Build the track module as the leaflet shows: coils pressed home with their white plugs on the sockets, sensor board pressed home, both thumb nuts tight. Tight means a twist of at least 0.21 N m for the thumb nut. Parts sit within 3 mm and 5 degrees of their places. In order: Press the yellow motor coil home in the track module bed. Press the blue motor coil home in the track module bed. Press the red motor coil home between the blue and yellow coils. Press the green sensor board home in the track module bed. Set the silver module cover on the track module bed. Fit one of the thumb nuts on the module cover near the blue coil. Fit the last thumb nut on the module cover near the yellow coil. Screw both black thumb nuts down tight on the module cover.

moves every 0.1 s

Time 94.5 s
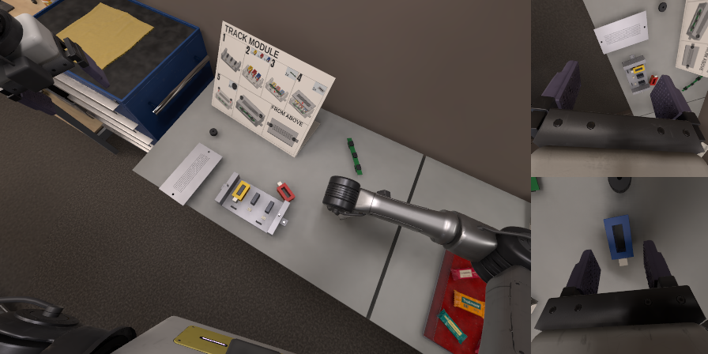C569 R564662290540591508520500402058e616603249 L414575321504599515586489550094e354534256 E514569

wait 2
R501504500
R502509501
R505516501
R508520501
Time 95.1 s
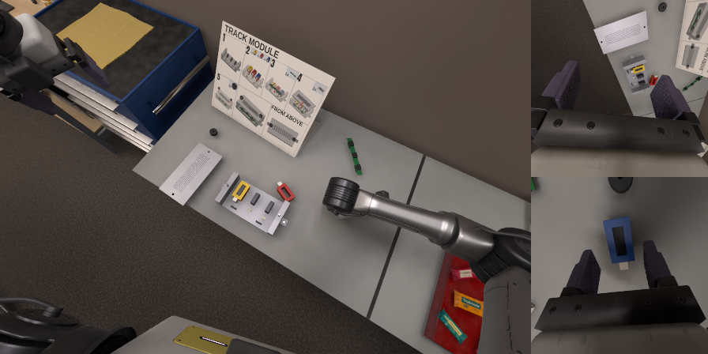C569 R565666290540591508520500402058e615604248 L414575321504599515586489550094e354534256 E514569

R509521501
R508519502500500500468
R506514502
R503508501
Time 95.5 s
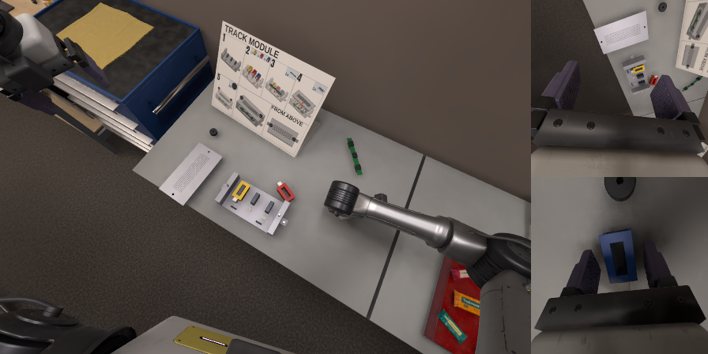C569 R568674291540591508520500402058e616607246 L414575321504599515586489550094e354534256 E514569

hold
R500501500
hold
hold
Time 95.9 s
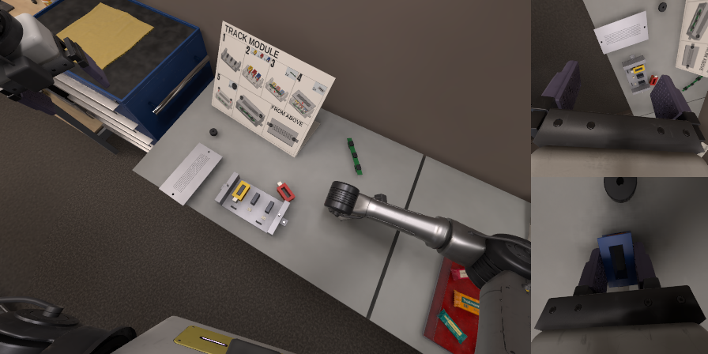C569 R568675291540591508520500402036e615607246 L414575321504599515586489550094e354534256 E514569

hold
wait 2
R500493500
R498484500
R490472500500498500500e501488508
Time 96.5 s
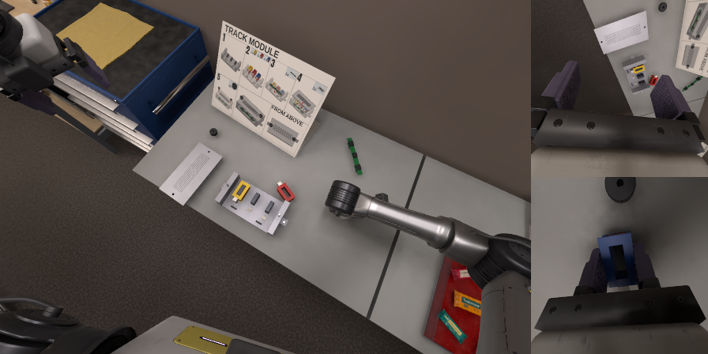C569 R568672291540591508521500402036e616606246 L414575321504599515586489550094e354534256 E514569

R479464500500495500500e497486514
R467464501500490500500e489489520
R457468501500486500500e481493525
R452472500500483500500e476494528
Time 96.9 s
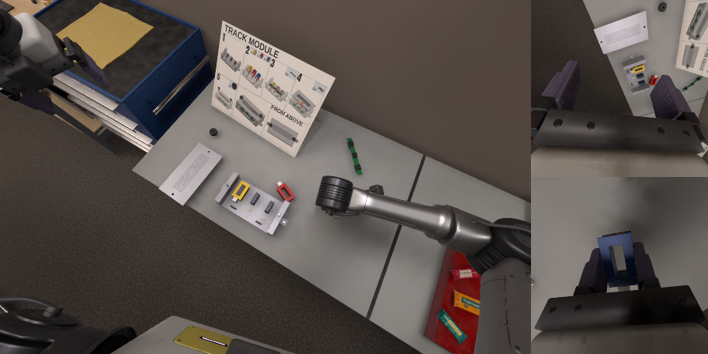C569 R555657291538591514534500406036e612601254 L414575321503599515586489550094e354534256 E514569

R451476500500481500500e473493529
R452480500500480500500e470482533
R452482500500479500500e468481532
R450485500500479500500e464480531
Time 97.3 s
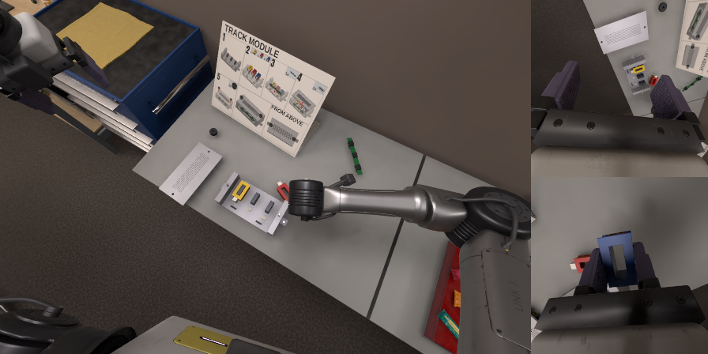C569 R534648291533591525560500420036e599595268 L414574321503599515586489550094e354534256 E514569

R448490500500480500500e461482529
R448499500500481500500e458491524
R450509500500482501500e459502517
R460523499500486501500e466512509
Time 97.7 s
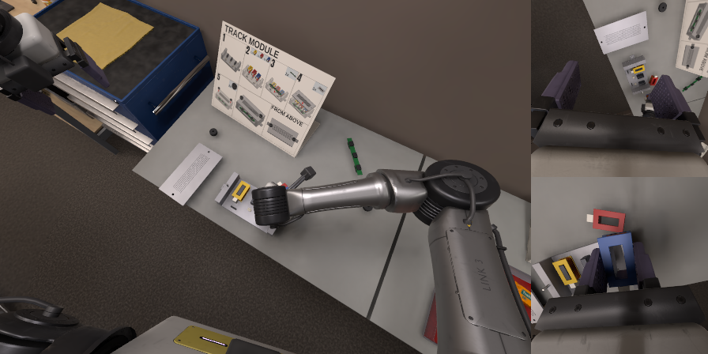C569 R512647291525591533580500441036e581591278 L414575321503599515586490551094e355534256 E514569

R472533499500490500500
R485533499500494500500
R494527500500497501500
R499518500
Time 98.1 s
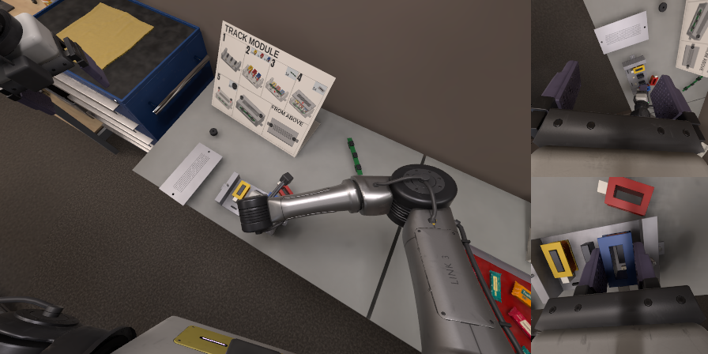C569 R504661291521591535586500449036e573599278 L414575321503599515586490550094e355534256 E514569

R500510500
R500504500500500500500
hold
hold
R500500500
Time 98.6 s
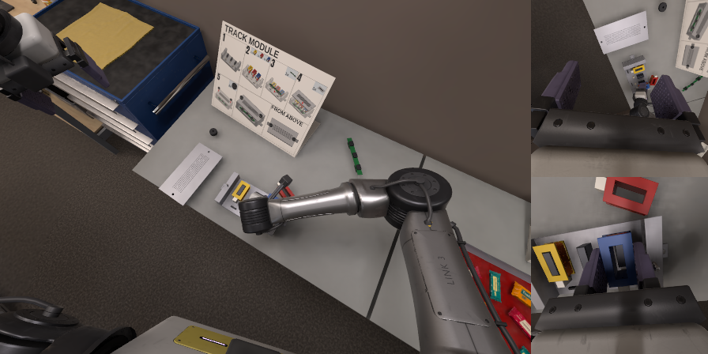C569 R503663291520591535586500450036e573600278 L414575321504599515586489550094e354534256 E514569

R500501500
R501502500
R501504500
R500505500
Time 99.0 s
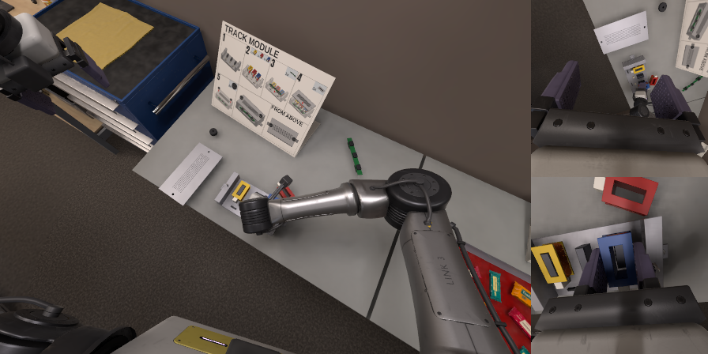C569 R504664291520591535586500449036e573601277 L414575321504599515586489550094e354534256 E514569

R500505500
R500504500
R500505500
R500505500
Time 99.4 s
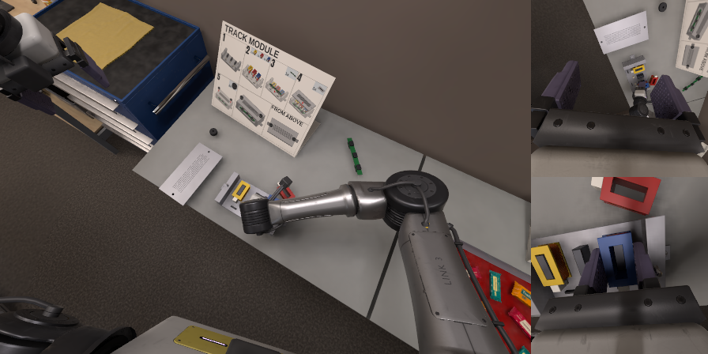C569 R504667291520591535586500449036e573602277 L414575321504599515586489550094e354534256 E514569

R500505500
R500505500
R500505500
R500505500
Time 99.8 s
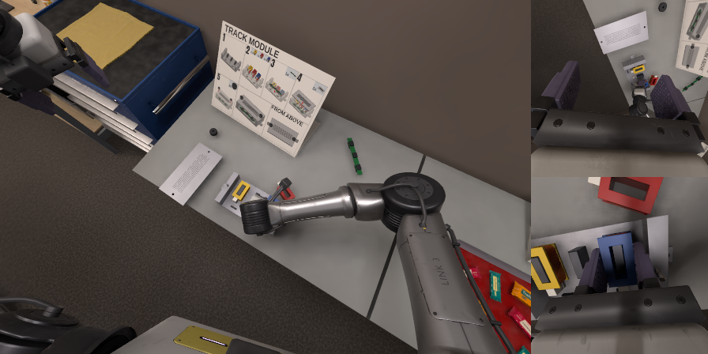C569 R504669291520591535586500449036e572603276 L414575321504599515586489550094e354534256 E514569

R500505500
R500505500
R500505500
R500505500
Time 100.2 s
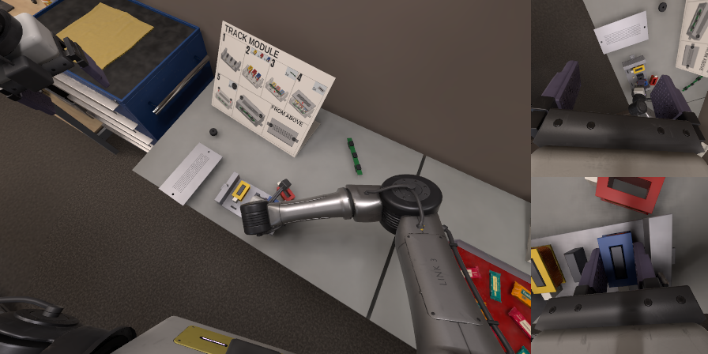C569 R504671291520591535586500450036e572605276 L414575321504599515586489550094e354534256 E514569

R500505500
R500506500
R500509500e498501500
R500511500
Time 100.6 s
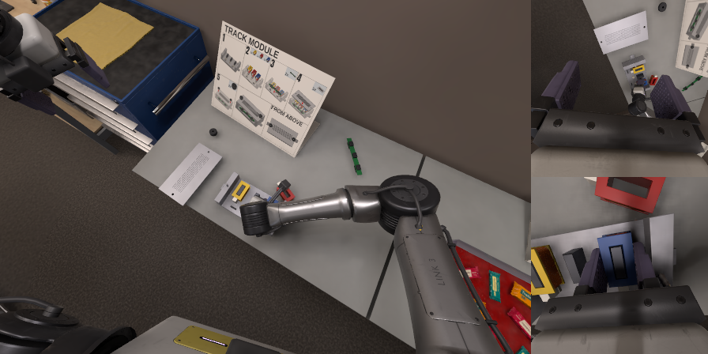C569 R503672290521591535586500450036e571605276 L414575321504599515586489550094e354534256 E514569

R501512500
R499500499
R500500500
hold
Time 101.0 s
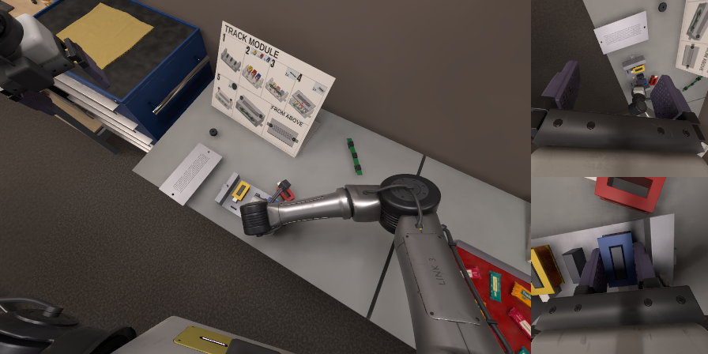C569 R503672290521591535586500449036e572605276 L414575321504599515586489550094e354534256 E514569

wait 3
R500499500
R500498500
R500497500
hold
hold
R500500500
hold
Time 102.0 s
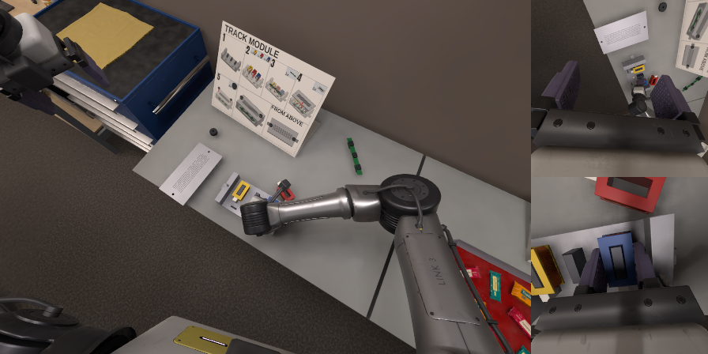C569 R503672291521591535586500450036e572605276 L414575321504599515586489550094e354534256 E514569

hold
hold
R500500500500500500510
R500500500500500500505
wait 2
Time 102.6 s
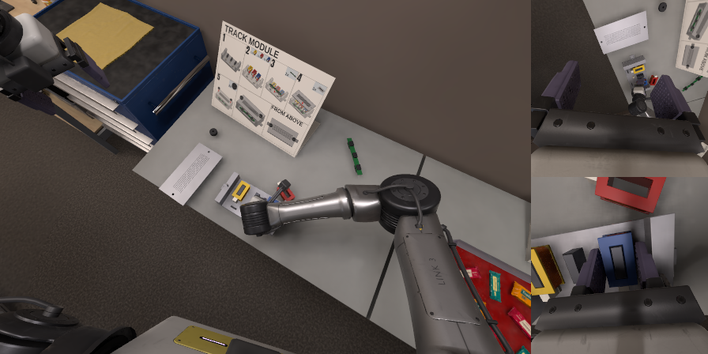C569 R503672291521591535586500450041e572605276 L414575321504599515586489550094e354534256 E514569

R501496500 L500501502502499499460
R501488500 L501503505506498498460
R502475500 L502505511511496496460
R503459499 L502508518518494494500
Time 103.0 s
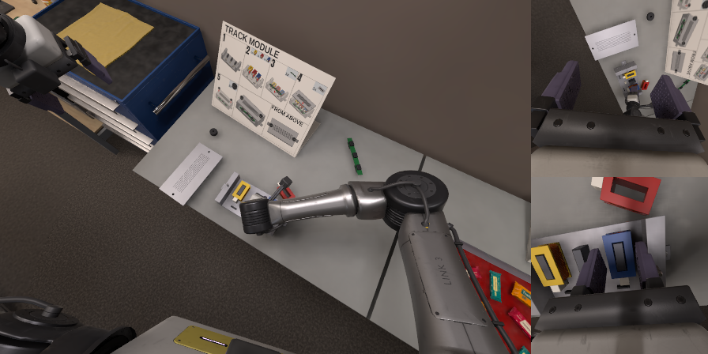C569 R504664290521591535586500449041e573602277 L414576324507596527583480552090e353537255 E514569

R509448497e514471507 L503510524525494492500
R520444494499500500500e524465504 L504512528532494490462
R533448491 L506512529536495489500
R546460488499499500500 L510511527537498490500
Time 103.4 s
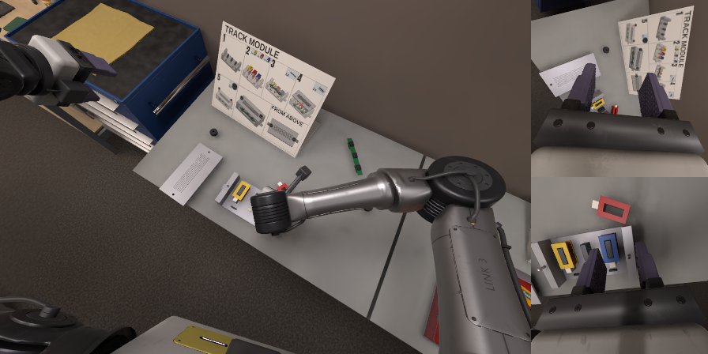C569 R514642288520592535587500450041e583589278 L416581336515571568573446540054e347558253 E514569

R555473485498499500500 L514510524537501491500
R561485483498499500500e563482467 L518509520536505493500
R563495482e563484458 L524509515534509495500e503546498
R564501481499499501500e563487448 L531510509533513497500
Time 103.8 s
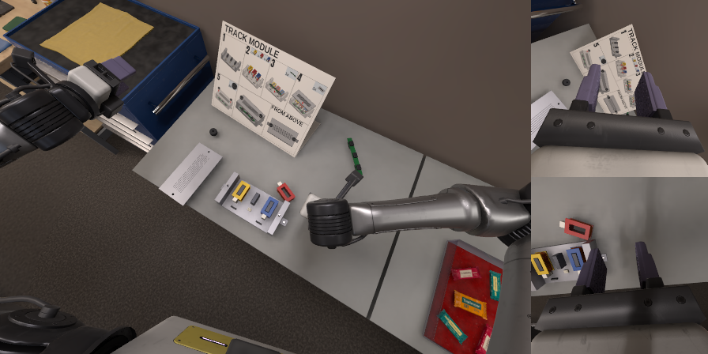C569 R540636280519592534587500451041e609580265 L424585344528527592569428500047e347579251 E514569

R560503482e556489444 L537511505531516498500
R553505484e546492446 L542512500528518500500
R541507489e533495455 L543513497526520502500
R525508493 L543513494523521503500
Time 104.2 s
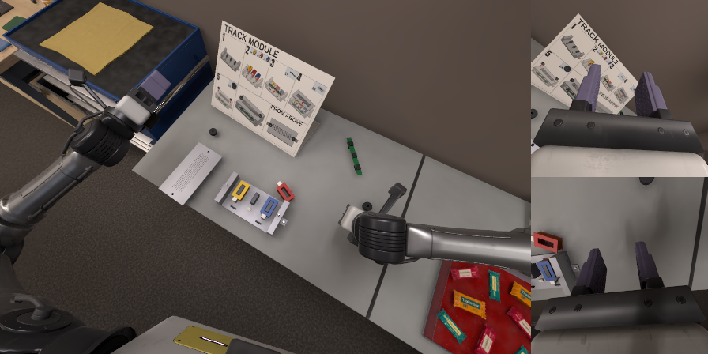C569 R561638275518593533588500452041e629577242 L442590344554491584563438453047e357609251 E514569

R513507496 L544514491521522504500
R505504499 L545515488519523506500
L545516486517523507500
L543517484516524508500
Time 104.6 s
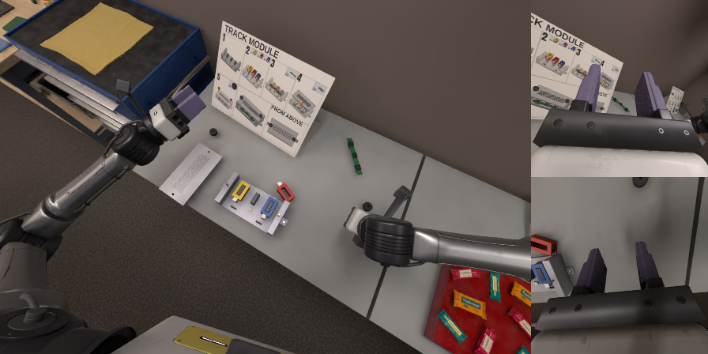C569 R563640274518593533588500452041e631577238 L462597338579477556545461420047e366620255 E514569

L542519482515524509500
L541520481514524510500
L540521480513524512500
L538522479512524513500
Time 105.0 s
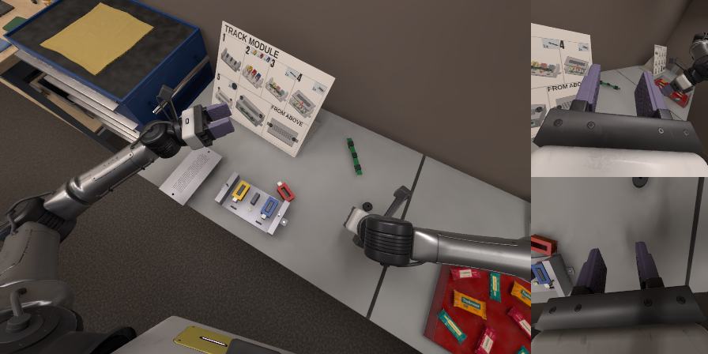C569 R563640274518593533588500452041e631577238 L480605330597483520517485403047e372618267 E514569

L536524479512524514500
L534525478512524515500
L532526478513524517500
L529527479513524518500
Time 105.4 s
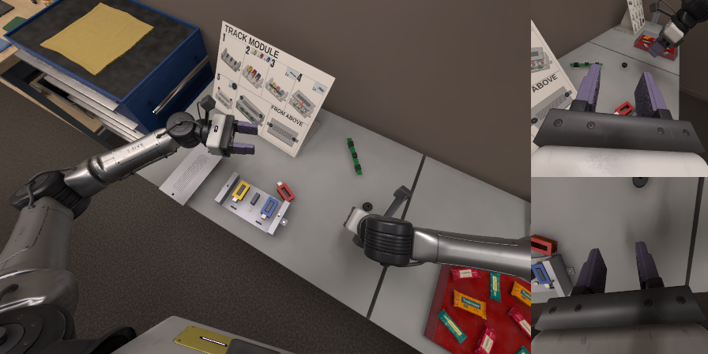C569 R563640274518593533588500452041e631577238 L495617320598506483482504402047e380614281 E514569

L527528480513523519500
L525529481514523521500
L523530482515522522500
L520530485515521523500e535478532
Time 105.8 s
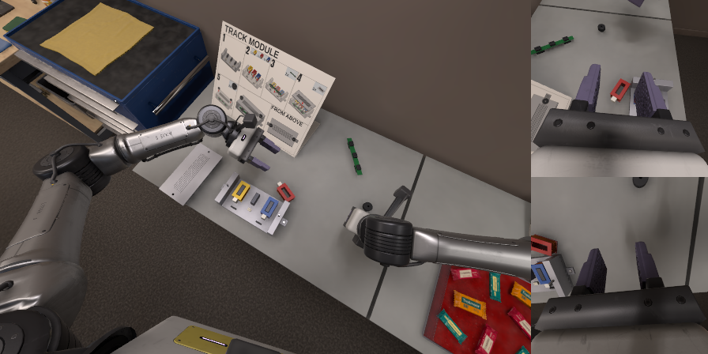C569 R563640274518593533588500452041e631577238 L506630312581540457448512415047e393608294 E514569

L517530487516520525500
R500500500 L515528491518519527500
L513529494519517527500
L510533498519515525500
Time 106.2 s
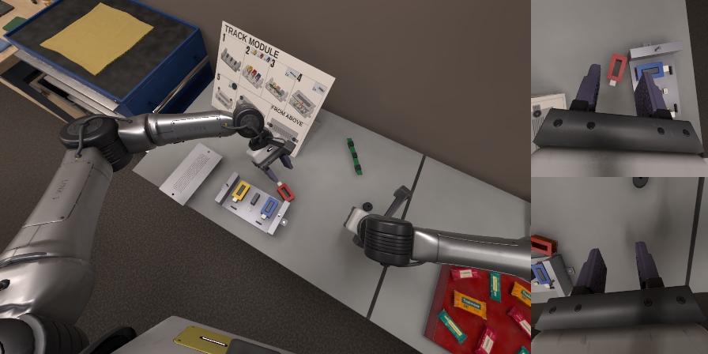C569 R563640274518593533588500452041e631577238 L512642308544577455424506436047e411597307 E514569

L507539501516511521500
L504545502512507515500
L503543501508505509500
L502532498
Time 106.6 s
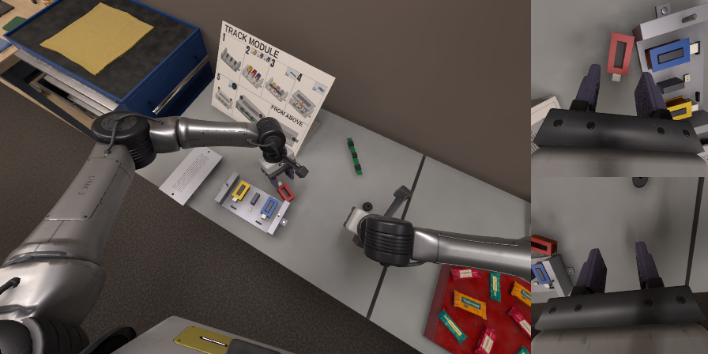C569 R563640274518593533588500452041e631577238 L514660309523591465417500445047e425598310 E514569

L501517498
L500507499
hold
hold
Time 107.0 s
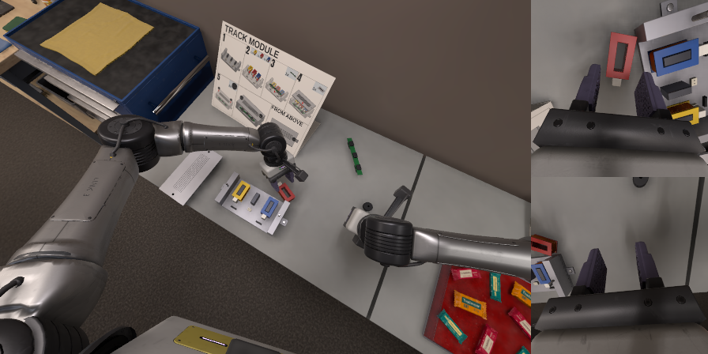C569 R563640274518593533588500452041e631577238 L514663308524591465417500445047e426600309 E514569

L501503499
L502507497
L503514494
L505519493500499501500
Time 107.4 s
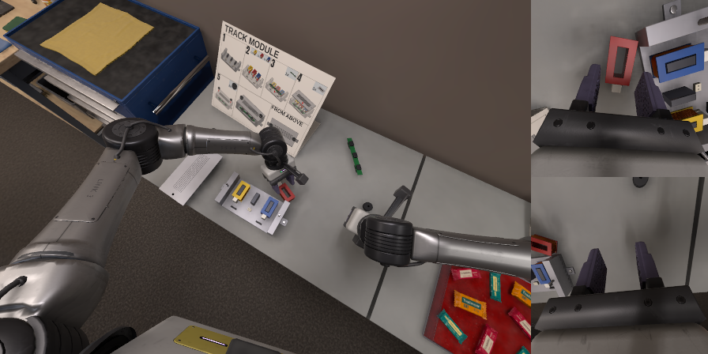C569 R563640274518593533588500452041e631577238 L515668307523591465417500445047e427602308 E514569

L505520492
L505517493500500500479
L503513495
L502508497
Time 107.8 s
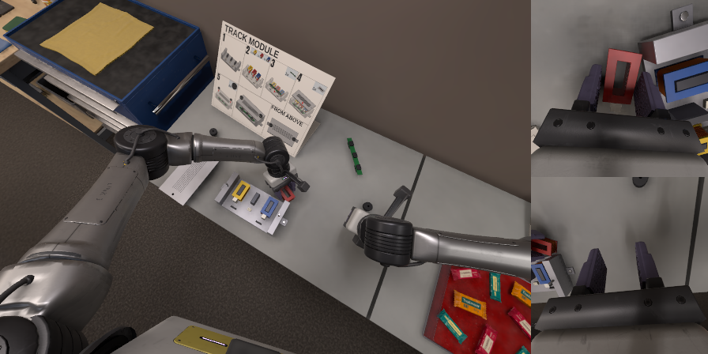C569 R563640274518593533588500452041e631577238 L517674304523591465417500444040e430606307 E514569

hold
hold
hold
L500492500
L500481500500498500500
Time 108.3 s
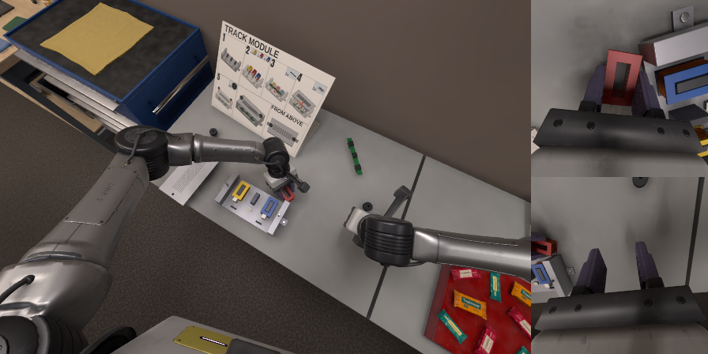C569 R563640274518593533588500452041e631577238 L517674304523591465417500444035e430606307 E514569

L500466501500492500500e490480508
L501454502500485500500
L501451502500477500500
L501453502500470500500
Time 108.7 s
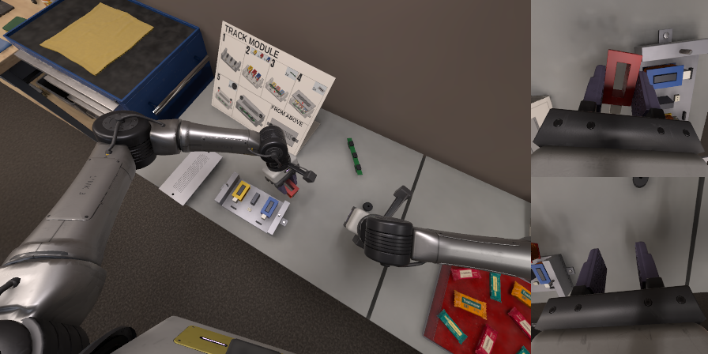C569 R563640274518593533588500452041e631577238 L517656304530591471431500428035e424597310 E514569

L500457501500466500500
L499459501500463499500
L496463500499462500500
L491467499499462500500
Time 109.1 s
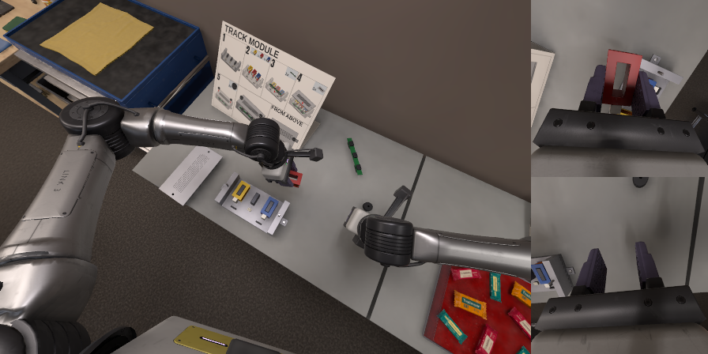C569 R563640274518593533588500452041e631577238 L517638305541591491478500402035e416589311 E514569

L483481496500463500500
L477496493500464500500
L475512492499463500500
L476523493500462500500
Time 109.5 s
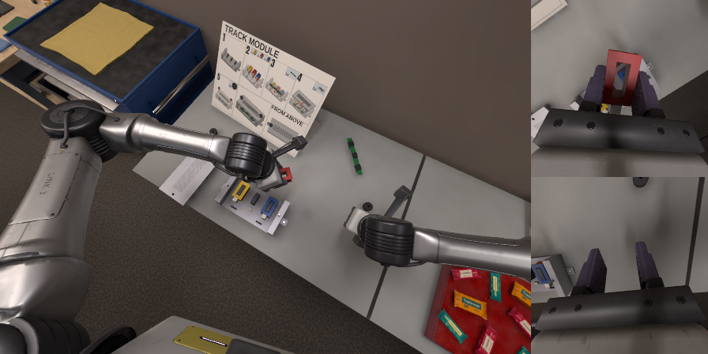C569 R563640274518593533588500452041e631577238 L508635302540591513532500405035e408591308 E514569

L477531493500463500500e491528488
L476534492500465500500e493530486
L475537492500468500500e492532483
L476538491500472500500e492530482
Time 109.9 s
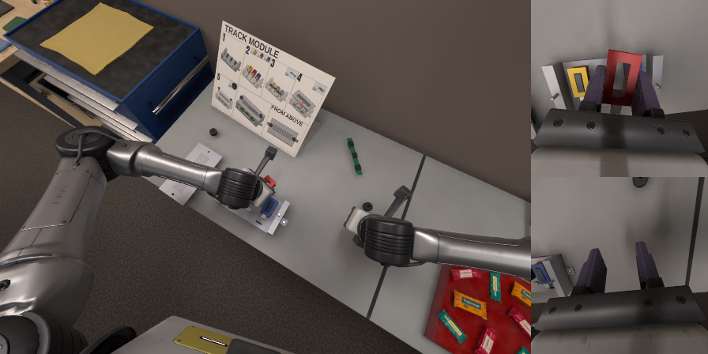C569 R563640274518593533588500452041e631577238 L497650299528591532575500434035e404604302 E514569

L480534492500481500500
L486528494500490500500
L492519497500496501500
L497511499
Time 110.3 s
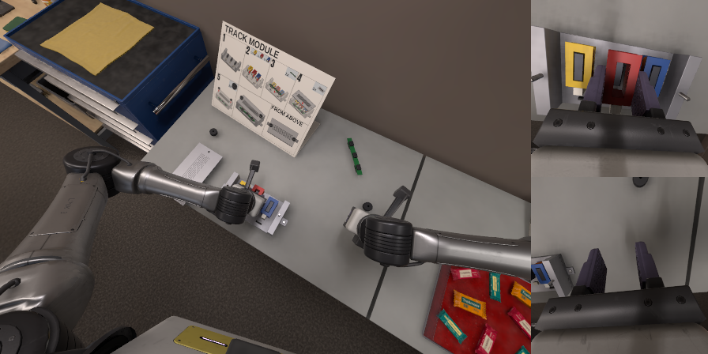C569 R563640274518593533588500452041e631577238 L491662297521591537586500450035e401612296 E514569

L500505500500500500500
hold
hold
hold
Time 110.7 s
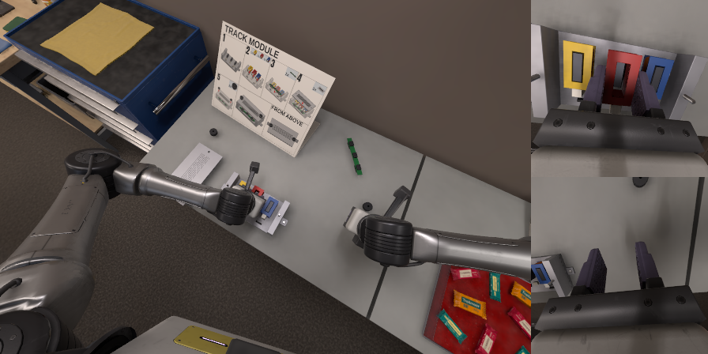C569 R563640274518593533588500452041e631577238 L491664296521591537586500450035e401613296 E514569

hold
L499501500
L499502500
L500503500
L500504500
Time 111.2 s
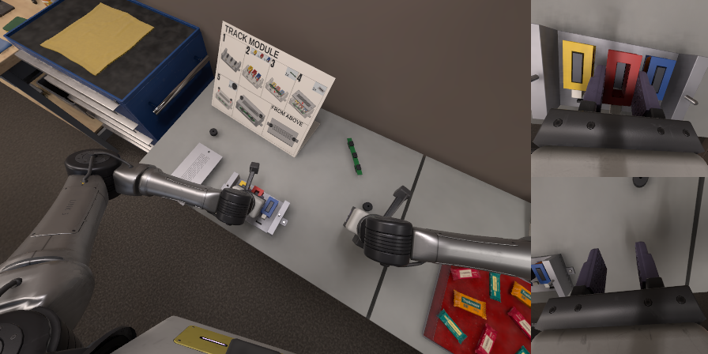C569 R563640274518593533588500452041e631577238 L490665296521591537586500450035e401613295 E514569

L500505500
L500506500
L500506500
L500505500
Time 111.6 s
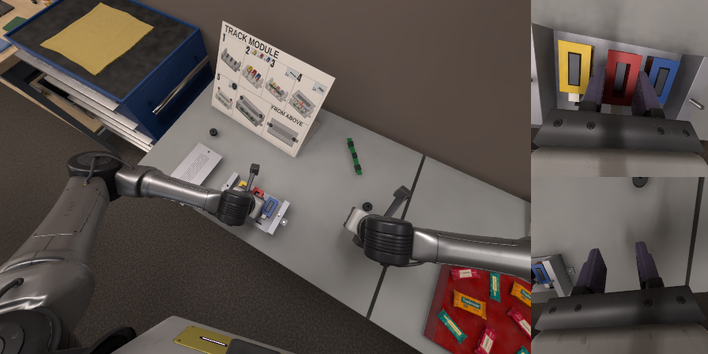C569 R563640274518593533588500452041e631577238 L491667296521591537586500450035e401614295 E514569

L500505500
L499506500
L499506500
L500505500
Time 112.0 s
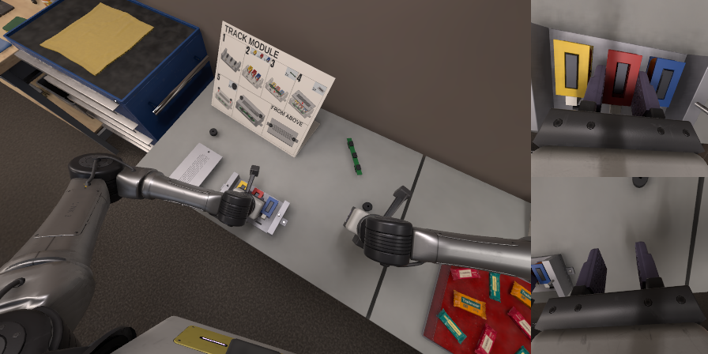C569 R563640274518593533588500452041e631577238 L490670296521591537586500450035e401615294 E514569

L500505500
L500505500
L500505500
L499505500
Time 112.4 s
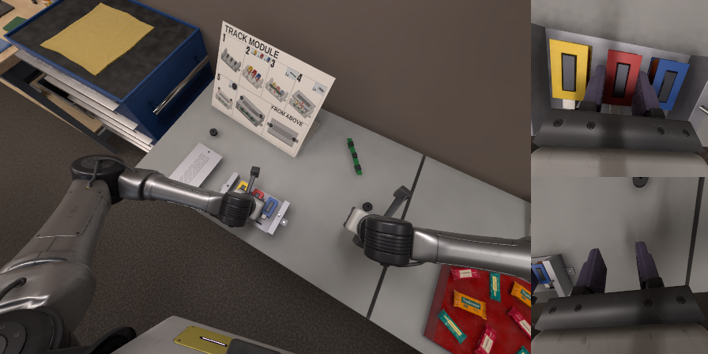C569 R563640274518593533588500452041e631577238 L491672296521590537586500450035e401616293 E514569

L499507500
L499510500e501501501
L499512500
L499514500
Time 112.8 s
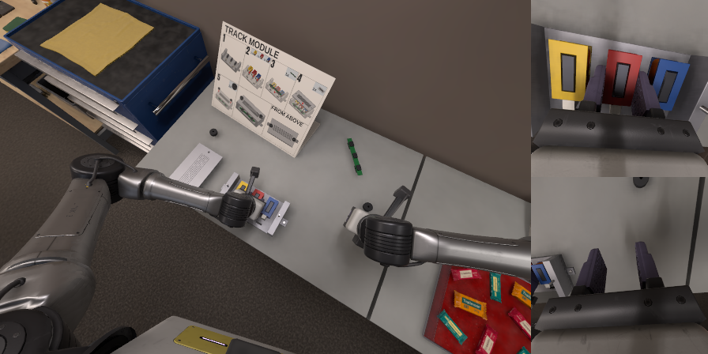C569 R563640274518593533588500452041e631577238 L491672296522590537586500450035e402616294 E514569

L500500499500500500500
hold
hold
R500500500
